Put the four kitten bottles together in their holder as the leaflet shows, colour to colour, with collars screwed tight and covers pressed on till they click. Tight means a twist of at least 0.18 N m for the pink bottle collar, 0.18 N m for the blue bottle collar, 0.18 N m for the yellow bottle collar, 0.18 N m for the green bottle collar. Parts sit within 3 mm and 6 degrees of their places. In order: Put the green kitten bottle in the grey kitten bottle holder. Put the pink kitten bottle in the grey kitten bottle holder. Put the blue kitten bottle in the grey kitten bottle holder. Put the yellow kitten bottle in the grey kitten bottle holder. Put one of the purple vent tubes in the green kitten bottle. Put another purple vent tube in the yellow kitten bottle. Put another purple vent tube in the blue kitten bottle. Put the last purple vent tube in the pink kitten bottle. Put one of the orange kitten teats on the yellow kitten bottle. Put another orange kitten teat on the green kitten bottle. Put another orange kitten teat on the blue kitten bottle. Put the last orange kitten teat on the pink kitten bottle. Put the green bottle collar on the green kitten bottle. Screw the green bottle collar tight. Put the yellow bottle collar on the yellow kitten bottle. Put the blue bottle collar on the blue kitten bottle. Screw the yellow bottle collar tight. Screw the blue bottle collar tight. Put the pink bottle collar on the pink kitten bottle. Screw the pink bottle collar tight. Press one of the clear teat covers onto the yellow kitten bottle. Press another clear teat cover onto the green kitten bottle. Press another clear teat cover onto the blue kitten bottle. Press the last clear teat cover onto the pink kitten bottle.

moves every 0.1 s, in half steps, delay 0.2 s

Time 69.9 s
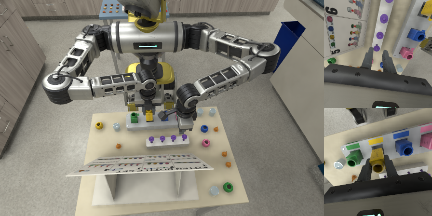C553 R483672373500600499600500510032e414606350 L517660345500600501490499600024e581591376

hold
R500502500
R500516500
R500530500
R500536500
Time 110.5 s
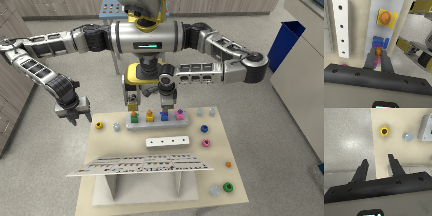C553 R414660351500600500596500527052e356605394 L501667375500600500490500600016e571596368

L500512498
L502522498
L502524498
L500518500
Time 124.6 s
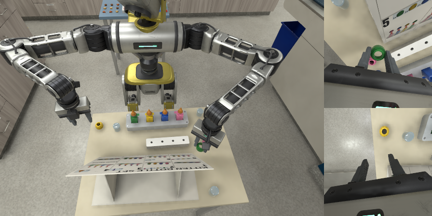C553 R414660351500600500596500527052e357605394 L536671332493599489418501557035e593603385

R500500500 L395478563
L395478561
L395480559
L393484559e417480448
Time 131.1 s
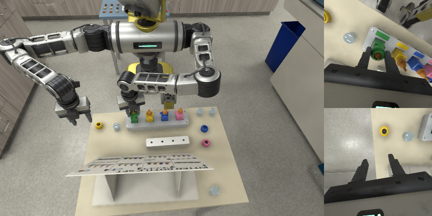C553 R414660351500600500596500527052e357605394 L464673371500600500597500524035e534603358

L500504498500608500500
L500504498500608500500
L500504500500608500500
L500504500498608500500
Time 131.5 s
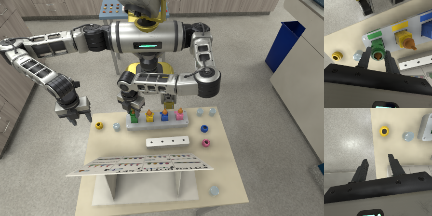C553 R414660351500600500596500527052e357605394 L464673371500600500585500447035e534604358

L500504500498602500500
L500504498500584500500
L500504498500558500500
L500504500500530500500
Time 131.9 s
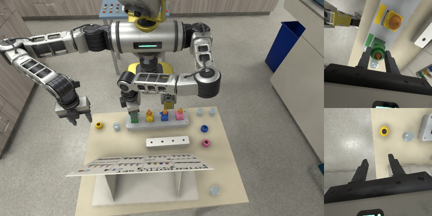C553 R414660351500600500596500527052e357605394 L464673371500600500523500403035e534604358

hold
hold
L500500500500500500500
hold
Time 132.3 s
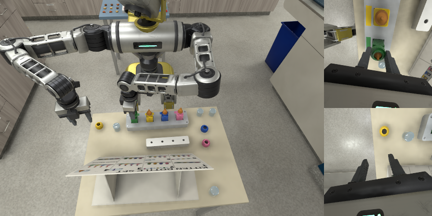C553 R414660351500600500596500527052e357605394 L464673371500600500495500400035e534604358

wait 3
L500500500500500500514
L500500500500500500511
hold
hold
L500502500500480500500
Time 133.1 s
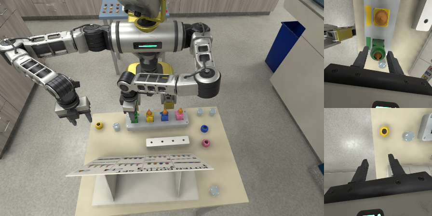C553 R414660351500600500596500527052e357605394 L464673371500600500495500400046e534604358

L500502498500448500500
L500502498500420500500
L500502500500402500500
L500500500500394500500
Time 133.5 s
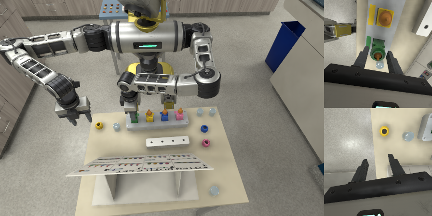C553 R414660351500600500596500527052e357605394 L464673371500600500513500401046e534604358

L500500500500390500500
L500500500500390500500
L500500500500392500500
L500500500500392500500
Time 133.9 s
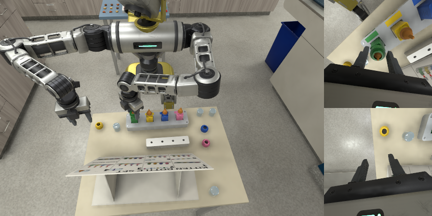C553 R414660351500600500596500527052e357605394 L464673371500600500577500436046e534604358

L500500500500390500500
L500498500500390500500
L500498500500392500500
L500500500500392500500e500496500
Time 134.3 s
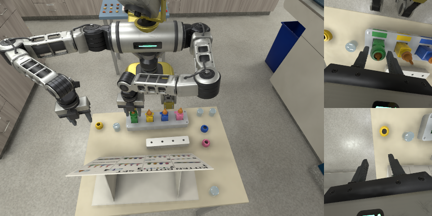C553 R414660351500600500596500527052e357605394 L464673371500600500599500511046e534605358

L500500500500390500500
L500500500500390500500
L500500500500390500500
L500500500500392500500
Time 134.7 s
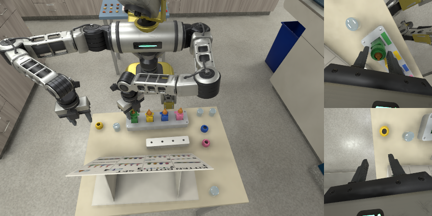C553 R414660351500600500596500527052e357605394 L464673371500600500561500579046e534604358

L500500500500392500500
L500500500500390500500
L500500500500390500500
L500500500500392500500
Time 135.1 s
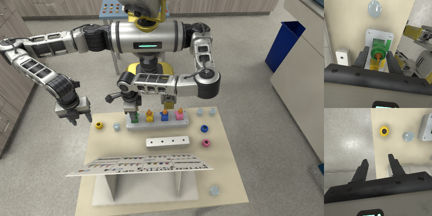C553 R414660351500600500596500527052e357605394 L464673371500600500486500599046e534605358

L500498502500392500500e500494500
L500498502500390500500
L500500500500390500500
L500502500500404500500
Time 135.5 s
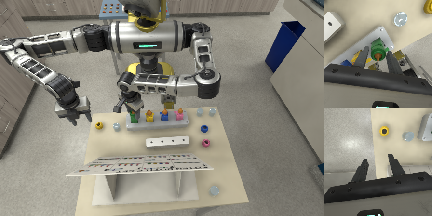C553 R414660351500600500596500527052e357605394 L464673371500600500419500558046e534605358

L500500498500424500500
L500500500500452500480
L500500500500478500500
hold
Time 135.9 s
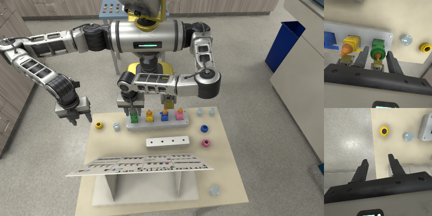C553 R414660351500600500596500527052e357605394 L464673371500600500400500493046e534604358

hold
L500500500500518500500
L500500500500552500500
L500500500500580500500
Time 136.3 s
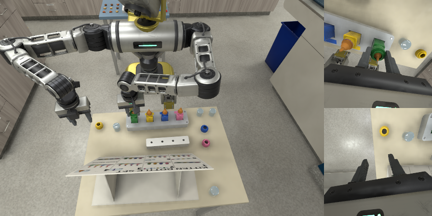C553 R414660351500600500596500527052e357605394 L464673371500600500401500483035e534605358

L500500500500598500500
L500500500500606500500
L500500500498608500500
L500500500498608500500
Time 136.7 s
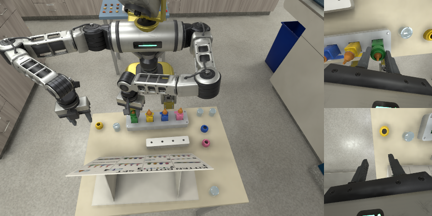C553 R414660351500600500596500527052e357605394 L464673371500600500406500534035e534605358

L500500500500610500500
L500500498500610500500
L500500498500608500500
L500502498498608500500
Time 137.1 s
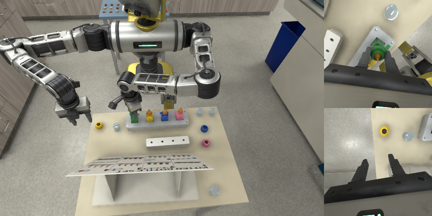C553 R414660351500600500596500527052e357605394 L464673371500600500459500591035e534605358

L500502500498608500500
L500500498498608500500
L500500498500610500500
L500500498500610500500
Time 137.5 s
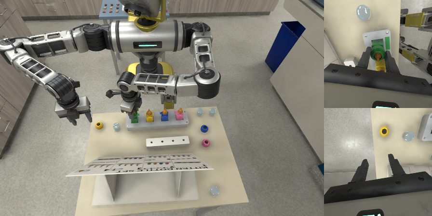C553 R414660351500600500596500527052e357605394 L464673371500600500536500593035e534605358

L500500498498608500500
L500502498498608500500
L500502498500610500500
L500502500500610500500
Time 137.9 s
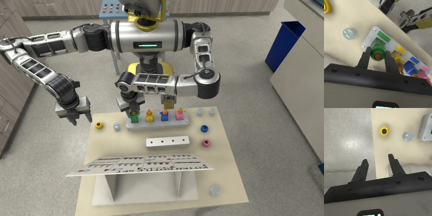C553 R414660351500600500596500527052e357605394 L464673371500600500592500539035e534605358

L500502500500608500500
L500502500500608500500
L500502500500608500500
L500502500500608500500
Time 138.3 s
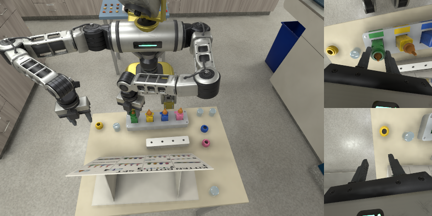C553 R414660351500600500596500527052e357605394 L464673371500600500592500461035e534605358

L500502500500608500500
L500502500500598500500
L500502500500576500500
L500502500500548500500
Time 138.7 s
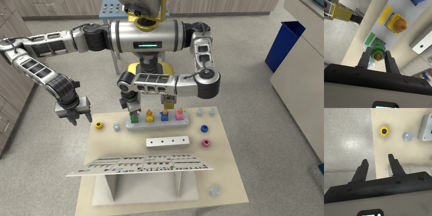C553 R414660351500600500596500527052e357605394 L464673371500600500537500407035e534605358

L500502500500522500500
hold
hold
L500502500500500500514
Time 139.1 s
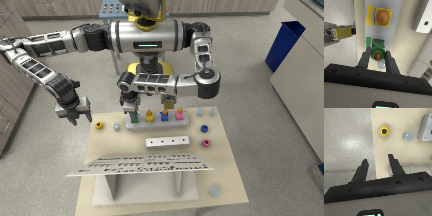C553 R414660351500600500596500527052e357605394 L464673371500600500498500400035e534605358

L500502500500500500511
hold
hold
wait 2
L500500500500494500500
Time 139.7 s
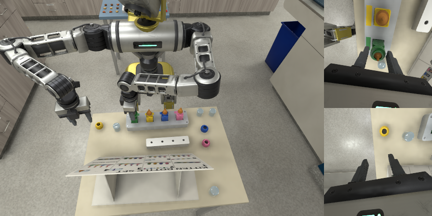C553 R414660351500600500596500527052e357605394 L464674371500600500498500400046e534605358

L500500500500466500500
L500500500500432500500
L500498500500410500500
L500498500500398500500e500496500
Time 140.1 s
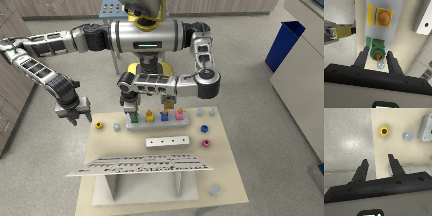C553 R414660351500600500596500527052e357605394 L464674371500600500508500400046e534605358

L500500500500392500500
L500500500500392500500
L500500500500392500500
L500500500500392500500
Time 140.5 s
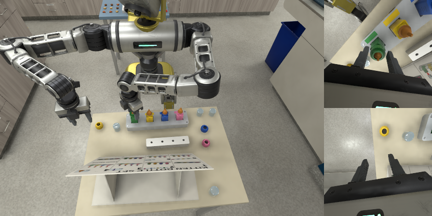C553 R414660351500600500596500527052e357604394 L464673371500600500572500430046e534604358

L500500500500390500500
L500500500500390500500e502496500
L500500500500392500500
L500500500500392500500
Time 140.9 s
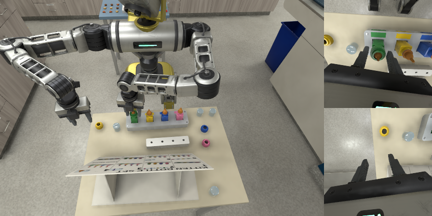C553 R414660351500600500596500527052e357604394 L464673371500600500600500503046e534605358

L500500500500392500500
L500500500500392500500
L500500500500392500500
L500500500500392500500
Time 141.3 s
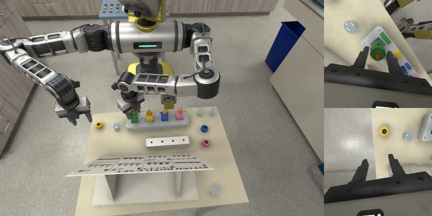C553 R414660351500600500596500527052e357605394 L464674371500600500568500573046e534605358

L500500500498392500500
L500500500498392500500
L500500500500392500500e502492500
L500500500500390502500
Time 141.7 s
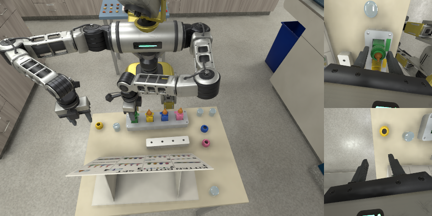C553 R414660351500600500596500527052e357605394 L464674371500600500495500600046e534605358

L500498500500390500500
L500500500500392500500
L498500500500392500500
L500500500500396500500
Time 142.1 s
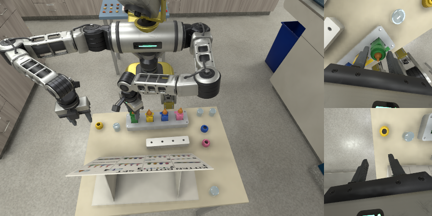C553 R414660351500600500596500527052e357605394 L464673371500600500425500566046e534604358

L500500500500414500500
L500500500500436500480
L500500500500466500500
hold
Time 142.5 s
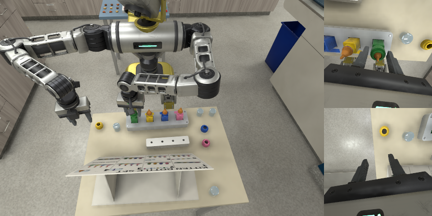C553 R414660351500600500596500527052e357605394 L464673371500600500400500499046e534605358

hold
L500500500500506500500
L500500500500534500500
L500500500500566500500
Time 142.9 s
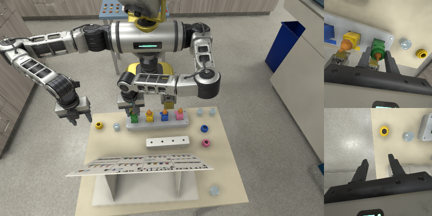C553 R414660351500600500596500527052e357605394 L464673371500600500401500484035e534605358

L500500500500590500500
L500500500500602500500
L500500500500608500500
L500500500500608500500
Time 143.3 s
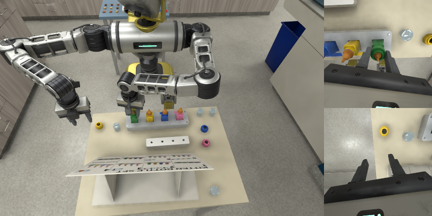C553 R414660351500600500596500527052e357605394 L464673371500600500403500526035e534605358

L500500500500608500500
L500500500500610500500
L500500500500610500500
L500500500500608500500
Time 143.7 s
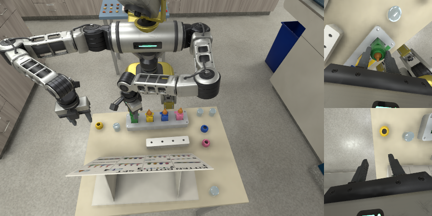C553 R414660351500600500596500527052e357605394 L464674371500600500450500587035e534605358

L500502500500608500500
L500502500500608500500
L500502500500610500500
L500502498500610500500
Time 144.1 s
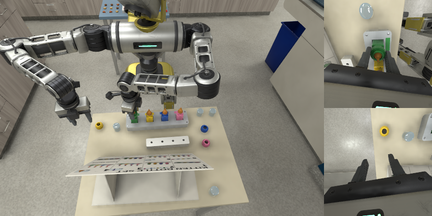C553 R414660351500600500596500527052e357605394 L464674371500600500528500596035e534605358

L500502498500608500500
L500502498500608500500
L500502498500608500500
L500502498498608500500
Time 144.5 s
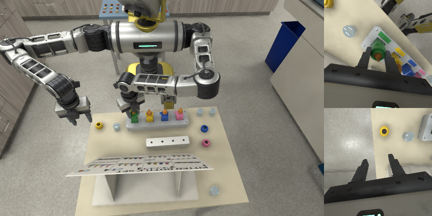C553 R414660351500600500596500527052e357605394 L464674371500600500588500547035e534605358

L500502498498610502500
L500502498500610500500
L500502498500608500500
L500502500500608500500
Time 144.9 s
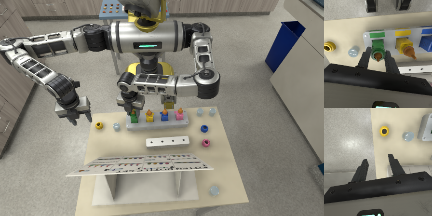C553 R414660351500600500596500527052e357605394 L464674371500600500595500469035e534605358

L500502500500608500500
L500502500500606500500
L500502500500588500500
L500502500500564500500
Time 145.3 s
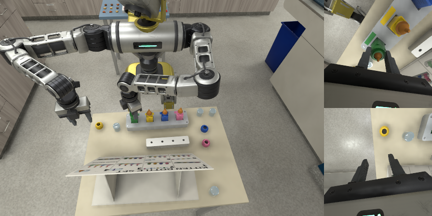C553 R414660351500600500596500527052e357605394 L464674371500600500545500411035e534605358

L500502500500534500500e500494500
L500502500500512500500
hold
hold
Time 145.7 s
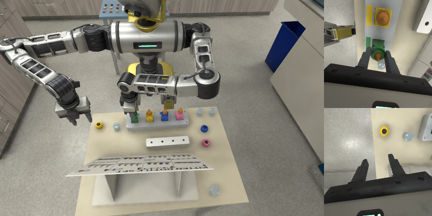C553 R414660351500600500596500527052e357605394 L464674371500600500498500400035e534605358

L500502500500500500515
L500502500500500500511
hold
hold
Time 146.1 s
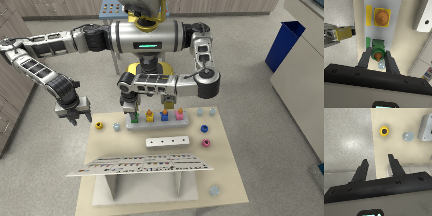C553 R414660351500600500596500527052e357605394 L464674371500600500497500400036e534604358

L498500500500480500500
L498500500500448500500
L500500500500420500500
L502498500500402500500
